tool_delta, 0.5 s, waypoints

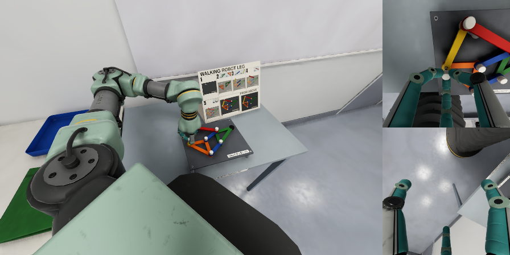R 459 235 23, 0 100 0, -32 0 95, 142, tips 0 -82 147, 71 41 147, -71 41 147. L -8 474 349, 0 100 0, 72 0 69, 11, tips 0 14 146, 12 -7 146, -11 -6 146. Base. Head 37 48. Camera 584, 0 75 66, 100 0 0

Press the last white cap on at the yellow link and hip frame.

R500500500i500500500m500500500 L500500514500500500489t500487493i481510489m518509489 B500500500
